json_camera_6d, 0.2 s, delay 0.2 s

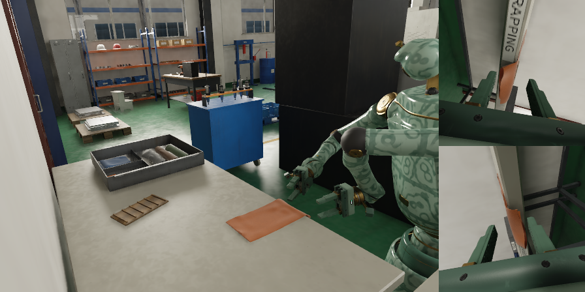R 283 185 1148, -62 42 -66, 15 89 42, 50. L 362 223 1026, -94 28 -18, -20 -91 -35, 50. Base. Camera 570, -7 -94 -32
{"right": {"position": [0.283, 0.185, 1.148], "rotation": [-0.770, -0.159, 0.617, 0.153, 0.894, 0.422], "gripper": 0.050}, "left": {"position": [0.362, 0.223, 1.026], "rotation": [0.265, 0.293, -0.919, -0.204, -0.914, -0.350], "gripper": 0.050}, "base": [0.000, 0.000, 0.000]}

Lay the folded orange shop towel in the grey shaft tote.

{"right": {"position": [0.270, 0.195, 1.130], "rotation": [-0.765, -0.161, 0.624, 0.154, 0.894, 0.420], "gripper": 0.050}, "left": {"position": [0.340, 0.231, 1.024], "rotation": [0.265, 0.298, -0.917, -0.197, -0.914, -0.354], "gripper": 0.050}, "base": [0.000, 0.000, 0.000]}
